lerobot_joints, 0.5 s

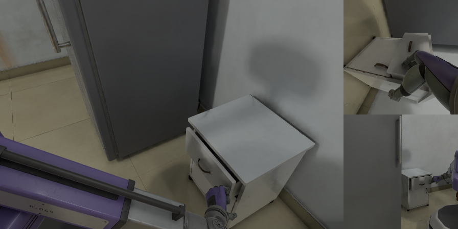R joints 78 61 120 69 -61 -168, 335 -556 40, 47 -58 -66, 80 60 3, 49, tips 15 -1 122, 15 92 121, 6 36 86, -9 31 78, -18 32 70. Torso joints 269. Camera -80 -477 798, 71 20 -67, 28 -96 0
{"j1.pos": 78.0, "j2.pos": 61.2, "j3.pos": 119.6, "j4.pos": 68.9, "j5.pos": -60.6, "j6.pos": -168.4, "grip.pos": 53, "thumb_x.pos": 14.8, "thumb_y.pos": -0.5, "thumb_z.pos": 122.4, "index_x.pos": 14.6, "index_y.pos": 91.9, "index_z.pos": 121.2, "middle_x.pos": 6.0, "middle_y.pos": 35.8, "middle_z.pos": 86.2, "ring_x.pos": -8.5, "ring_y.pos": 31.2, "ring_z.pos": 78.3, "little_x.pos": -17.7, "little_y.pos": 32.1, "little_z.pos": 70.0, "t1.pos": 268.5}

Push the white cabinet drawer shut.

{"j1.pos": 75.2, "j2.pos": 61.5, "j3.pos": 140.8, "j4.pos": 70.2, "j5.pos": -55.2, "j6.pos": -168.2, "grip.pos": 49, "thumb_x.pos": 14.3, "thumb_y.pos": -1.0, "thumb_z.pos": 122.4, "index_x.pos": 15.8, "index_y.pos": 85.4, "index_z.pos": 121.7, "middle_x.pos": 5.8, "middle_y.pos": 35.7, "middle_z.pos": 86.0, "ring_x.pos": -8.5, "ring_y.pos": 31.0, "ring_z.pos": 77.5, "little_x.pos": -17.5, "little_y.pos": 32.4, "little_z.pos": 70.9, "t1.pos": 268.5}
